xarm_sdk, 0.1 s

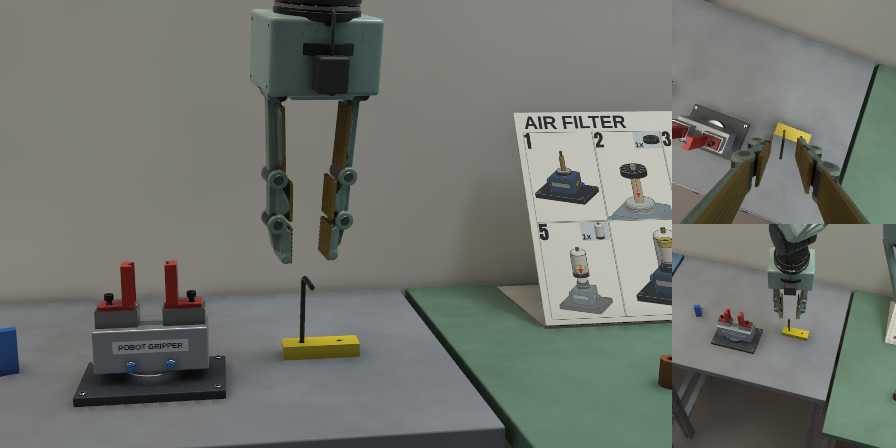R 496 -618 146, 4 -14 -99, -98 -20 -1, 40. Camera 597 257 336, -15 -97 -20, -99 15 0
arm.set_servo_cartesian([495.9, -618.1, 145.7, -179.6, -8.4, -78.4])
arm.set_gripper_position(193)

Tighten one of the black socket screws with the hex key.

arm.set_servo_cartesian([496.5, -618.3, 143.0, -179.6, -8.6, -78.6])
arm.set_gripper_position(145)
